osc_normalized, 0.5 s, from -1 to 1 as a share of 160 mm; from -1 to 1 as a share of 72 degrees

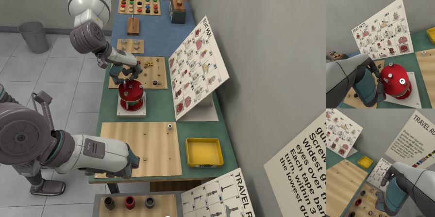R 572 -405 228, 1 0 -100, 100 -1 1, 10, tips 24 37 133, 26 79 135, 9 55 92. L 587 35 107, -1 -2 -100, -87 -50 1, 8, tips 24 -38 134, 26 -78 135, 9 -54 92. Base. Camera 643 -603 728, 11 62 -78, 99 -7 8

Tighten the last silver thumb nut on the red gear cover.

[0.000, 0.000, 0.000, 0.000, 0.000, 0.000, 0.83, 0.000, 0.000, 0.000, 0.000, 0.000, 0.000, 0.000, 0.000, 0.000, 0.000, 0.000, 0.000, 0.001, -0.001, 0.019, 1.00, 0.000, -0.022, 0.000, 0.008, 0.051, 0.000, 0.000, 0.000, 0.000, 0.000, 0.000, 0.000]
